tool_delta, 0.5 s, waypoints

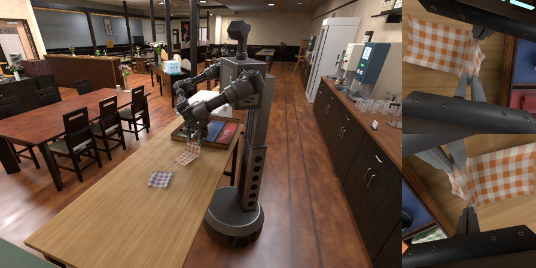R -89 753 1372, 1 100 -1, -55 0 -84, 2. L -8 748 1321, -16 98 10, 54 0 84, 11. Base. Camera 841, 0 45 89, 100 0 0

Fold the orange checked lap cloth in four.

R500517488500500500502 L502484488500500501495 B500500500
